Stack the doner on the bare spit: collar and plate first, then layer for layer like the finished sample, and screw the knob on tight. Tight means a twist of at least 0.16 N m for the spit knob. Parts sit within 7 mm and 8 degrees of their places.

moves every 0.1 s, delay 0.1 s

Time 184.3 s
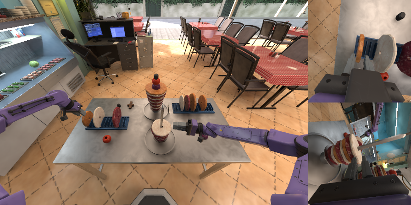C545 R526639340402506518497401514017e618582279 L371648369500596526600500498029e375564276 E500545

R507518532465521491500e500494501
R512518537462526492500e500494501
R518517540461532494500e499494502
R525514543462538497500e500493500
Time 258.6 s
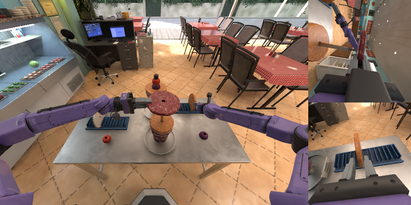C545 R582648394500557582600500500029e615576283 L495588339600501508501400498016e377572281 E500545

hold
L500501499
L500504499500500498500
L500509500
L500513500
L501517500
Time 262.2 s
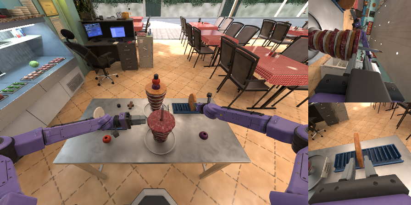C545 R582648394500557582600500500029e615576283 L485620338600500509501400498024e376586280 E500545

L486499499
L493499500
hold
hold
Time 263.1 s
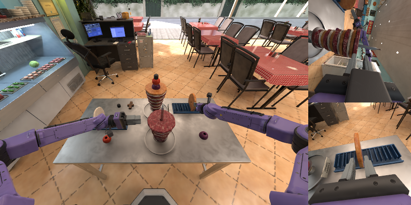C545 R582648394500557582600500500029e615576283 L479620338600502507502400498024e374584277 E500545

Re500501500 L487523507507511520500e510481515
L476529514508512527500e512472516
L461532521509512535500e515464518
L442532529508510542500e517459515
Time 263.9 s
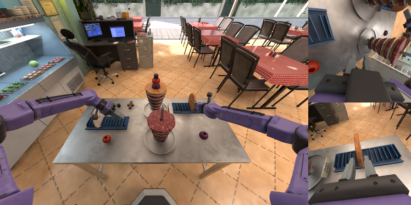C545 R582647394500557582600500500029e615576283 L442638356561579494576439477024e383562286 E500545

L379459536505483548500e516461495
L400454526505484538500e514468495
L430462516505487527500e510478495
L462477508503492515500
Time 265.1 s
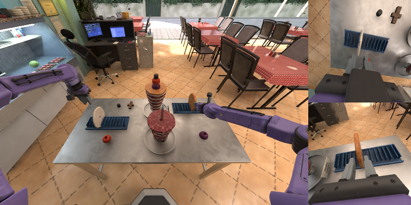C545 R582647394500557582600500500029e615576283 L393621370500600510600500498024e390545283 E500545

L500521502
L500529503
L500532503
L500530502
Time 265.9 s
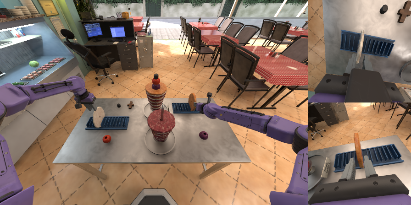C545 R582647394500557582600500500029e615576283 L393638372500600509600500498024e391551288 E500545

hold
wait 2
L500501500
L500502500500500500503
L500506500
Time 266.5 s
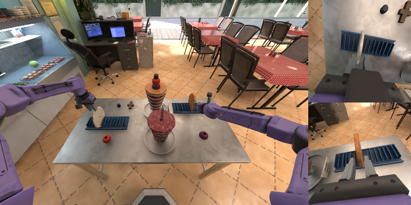C545 R582647394500557582600500500029e615576283 L393638372500600510600500498024e391551288 E500545

L500509500500500500495
L500513500
L500514501
L500516502
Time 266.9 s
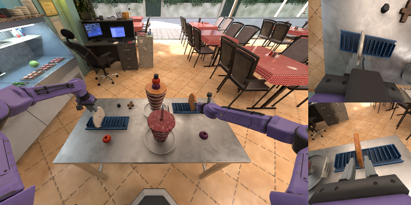C545 R582647394500557582600500500029e615576283 L393641372500600509600500498021e391553289 E500545

L500515502
L500512501
L500506501e498506501
hold
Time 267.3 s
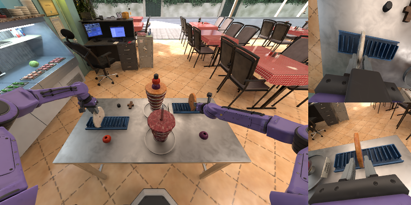C545 R582647394500557582600500500029e615576283 L393647373500600509600500498021e392555291 E500545

hold
L500500500
L500500500500500500479
hold
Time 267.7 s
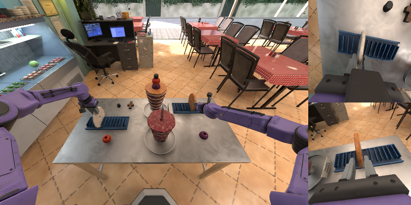C545 R582647394500557582600500500029e615576283 L393647373500600509600500498021e392556291 E500545

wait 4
L500498500
L500495499
L500488498
L500480497
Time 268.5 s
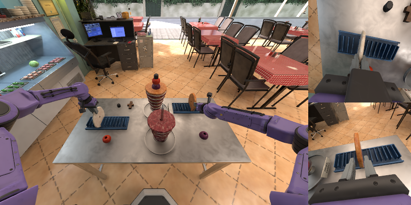C545 R582647394500557582600500500029e615576283 L393647373500600509600500498009e392556291 E500545

L500473496501501500500
L500467496502502500500
L500464494506504499500
L503463493509506498500
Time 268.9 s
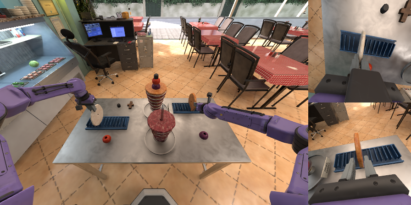C545 R582647394500557582600500500029e615576283 L393638371500599511600500497009e390551287 E500545

L508465491512508495500e476488465
L514467490513509493500e474495463
L522471491513508489500e474503464
L527474492513508487500
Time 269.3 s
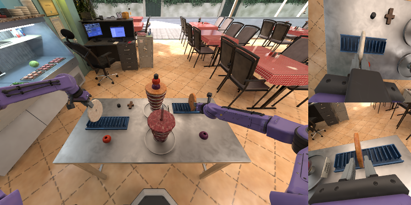C545 R582647394500557582600500500029e615576283 L396625369507597524599496488009e382546275 E500545

L531476493512508485500
L532477494512508485500
L531477493512507484500
L530476493512507484500
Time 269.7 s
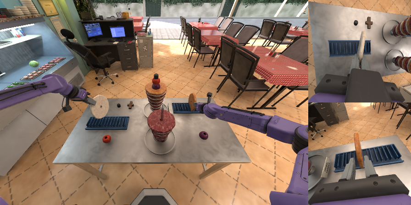C545 R582647394500557582600500500029e615576283 L407616366527589538595482476009e374550264 E500545

L531475492512507484500
L532475492512507484500
L532475492512507484500
L531476491511507484500
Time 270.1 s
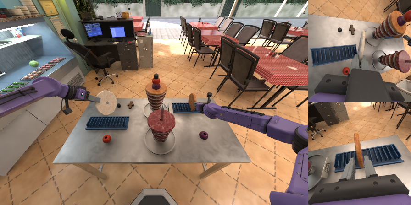C545 R582647394500557582600500500029e615576283 L419606363547574547587468464009e368558256 E500545

L531478490508507484500
L531481488503506484500
L530485488497505483500
L529488489492504483500
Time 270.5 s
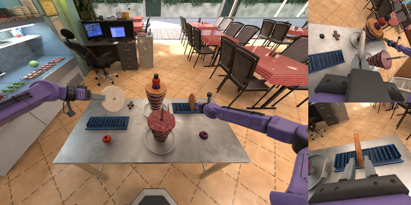C545 R582647394500557582600500500029e615576283 L430598359565558550576455453009e366565253 E500545

L529490490489504483500
L529491490487504484500
L528490490487504484500
L527490490487504484500
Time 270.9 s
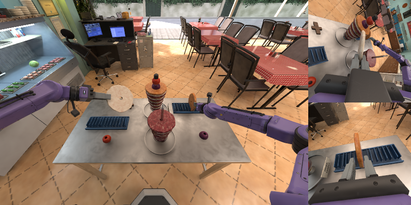C545 R582647394500557582600500500029e615576283 L441594355579548539562434456009e366564255 E500545

L527490490487504483500
L527490491486504483500
L527490491486504483500
L528489491487504484500
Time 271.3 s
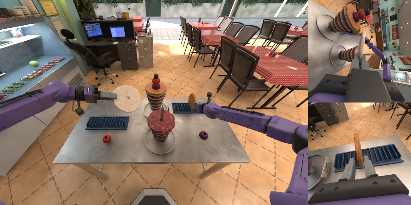C545 R582647394500557582600500500029e615576283 L451590352589536527544416467009e368562260 E500545

L527489490488504484500
L526489490488504484500
L526489489487504484500
L527489489487504484500
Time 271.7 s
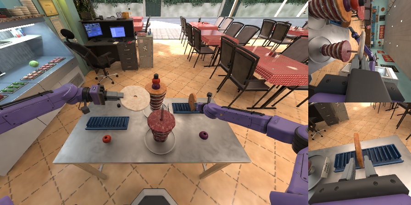C545 R582647394500557582600500500029e615576283 L461586348596521517524405480009e370562265 E500545

L529493489489504486500
L530497490491503489500
L533502491494502492500
L535505491497502495500
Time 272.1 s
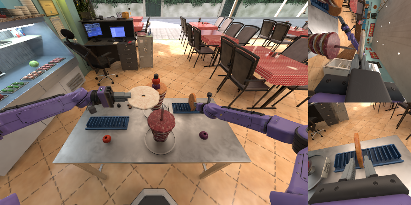C545 R582647394500557582600500500029e615576283 L472584344599505511506400494009e372563270 E500545

L537507490
L536508490499501499500
L533507490499501499500
L527507492
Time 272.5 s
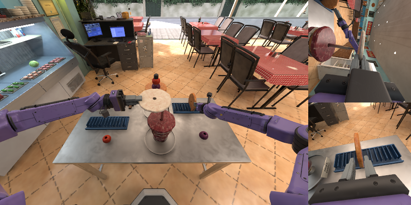C545 R582647394500557582600500500029e615576283 L486586341600501509501400497009e376563276 E500545

L519504494
L510502497500500499500
L504500498
hold
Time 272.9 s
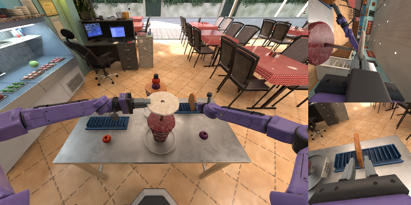C545 R582647394500557582600500500029e615576283 L494588339600501508501400498009e378564280 E500545

hold
hold
L500500500500500499500
hold
L500502501
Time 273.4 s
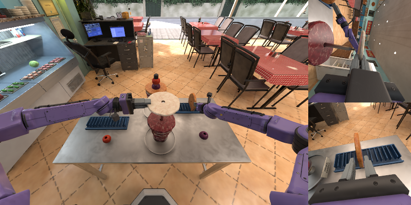C545 R582647394500557582600500500029e615576283 L494588339600500508500400498009e378564281 E500545

L500505501
L500511500
L500515500
L500519500
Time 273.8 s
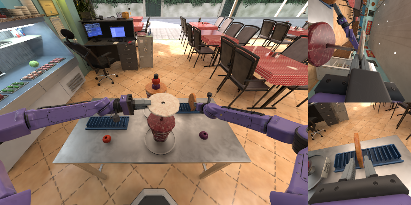C545 R582647394500557582600500500029e615576283 L494591339600500508500400498009e379565281 E500545

L500521500
L500522500
L500523500
L501526500
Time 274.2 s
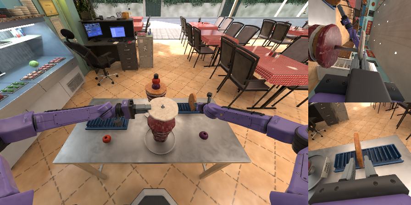C545 R582647394500557582600500500029e615576283 L494599339600500508500400498009e379569283 E500545

L501530500
L501534500
L500535500
L500528500
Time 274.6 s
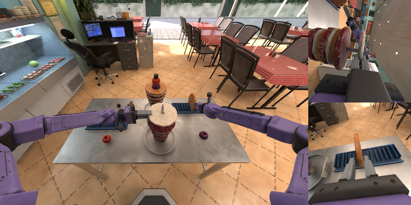C545 R582647394500557582600500500029e615576283 L495611339600500508500400498009e381574286 E500545

L500519500
L500510499
L500505499
hold
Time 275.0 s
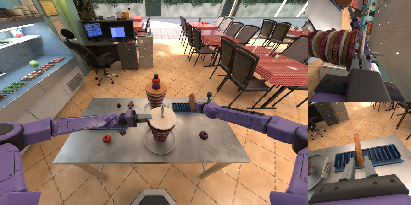C545 R582647394500557582600500500029e615576283 L495618339600500508500400498009e382578288 E500545

hold
hold
L500498500500500500514
L500496500500500500508
hold
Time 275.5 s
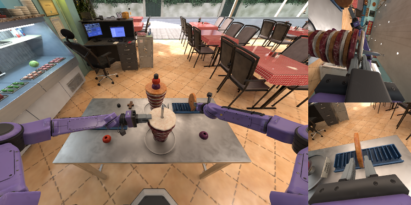C545 R582647394500557582600500500029e615576283 L495617339600500508500400498023e382578288 E500545

hold
L498499500
L496499500
L492499499
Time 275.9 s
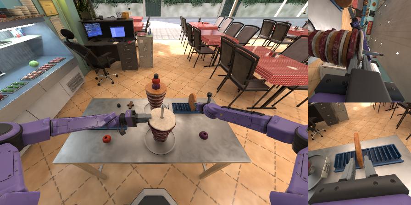C545 R582647394500557582600500500029e615576283 L494617339600500508500400498018e382578287 E500545

L487500499
L482499498
L478499498
L476498497
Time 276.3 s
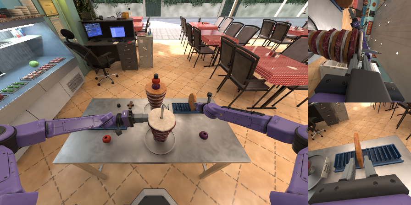C545 R582647394500557582600500500029e615576283 L489617339600500508500400498018e380577285 E500545

L476497497
L480497498
L487498499
L494499500
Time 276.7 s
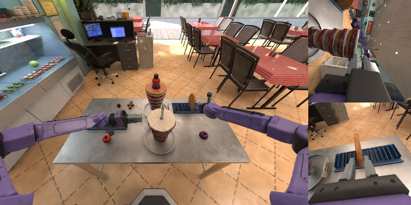C545 R582647394500557582600500500029e615576283 L481616338600500508500400498017e376576280 E500545

hold
hold
hold
L497500500
L493501500498500500500
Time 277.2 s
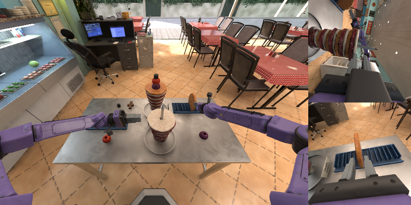C545 R582647394500557582600500500029e615576283 L480616338600500508500400498017e375576279 E500545

L484501499495499501500
L475501498492498502505
L466503498490497502500
L463506498487496502500
